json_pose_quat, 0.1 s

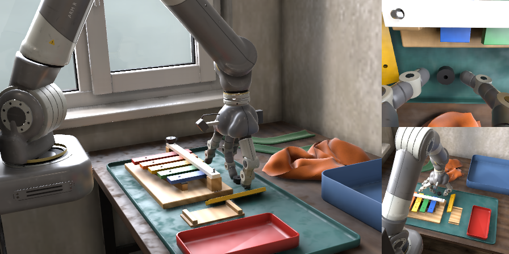R 507 -77 787, 0 0 -100, 1 100 0, 46, tips 0 -36 175, 30 119 161, 0 33 177, -30 119 162. Camera 22 -1067 1197, 34 91 -25, 93 -36 -5
{"arm": {"position": [0.507, -0.077, 0.787], "rotation": [0.001, 0.006, 1.000, -0.001], "gripper": 0.046, "thumb": [0.000, -0.036, 0.175], "index": [0.030, 0.119, 0.161], "middle": [0.000, 0.033, 0.177], "ring": [-0.030, 0.119, 0.162]}}

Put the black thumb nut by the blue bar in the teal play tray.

{"arm": {"position": [0.507, -0.077, 0.785], "rotation": [0.002, 0.006, 1.000, 0.001], "gripper": 0.040, "thumb": [0.000, -0.031, 0.174], "index": [0.030, 0.122, 0.159], "middle": [0.000, 0.026, 0.176], "ring": [-0.030, 0.122, 0.159]}}
